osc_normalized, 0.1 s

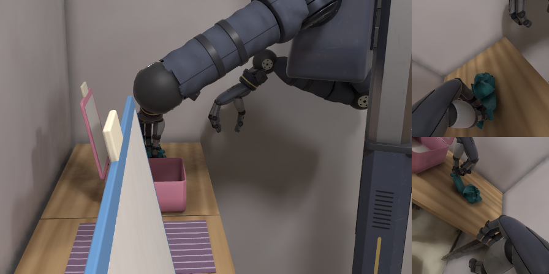R 349 -179 84, 0 -1 -100, 94 35 -1, 38, tips 15 20 124, 21 73 125, 4 73 125, -12 74 121, -28 76 109. L 477 52 64, 0 1 -100, -59 81 1, 0, tips 14 -41 126, 17 -53 126, 4 -52 126, -13 -47 122, -28 -49 109. Base. Camera -138 1306 510, 34 -90 -28, -94 -35 1

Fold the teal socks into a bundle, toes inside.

[0.000, 0.000, 0.000, 0.000, 0.000, 0.000, 0.21, 0.000, 0.000, 0.000, 0.000, 0.000, 0.000, 0.000, 0.000, 0.000, 0.000, 0.000, 0.000, 0.000, 0.000, 0.000, 0.002, -0.003, 0.007, 0.000, 0.000, 0.000, 1.00, 0.000, 0.000, 0.000, 0.000, 0.000, 0.000, 0.000, 0.000, 0.000, 0.000, 0.000, 0.000, 0.000, 0.000, 0.000, 0.000, 0.000, 0.000]
